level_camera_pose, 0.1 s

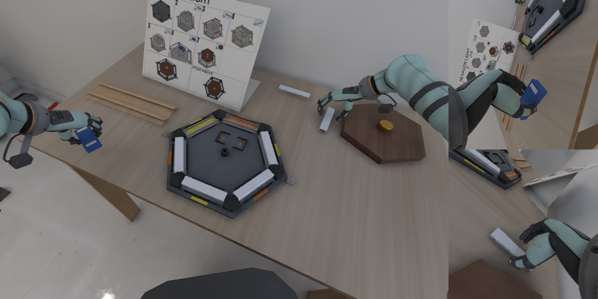R 348 469 483, -1 100 0, -87 -1 50, 41, tips 12 13 104, 17 66 105, 4 66 105. L -334 408 331, -19 96 22, -76 0 -65, 31, tips 13 -17 104, 18 -61 105, 4 -61 105. Base. Head -8 46. Camera 496, 2 81 59, 100 -2 0
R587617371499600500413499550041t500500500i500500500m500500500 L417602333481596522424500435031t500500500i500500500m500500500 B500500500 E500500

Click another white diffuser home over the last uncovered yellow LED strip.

R587618371499600500414499550041 L417602333481596522424500435016t501487497i500510498m499504499
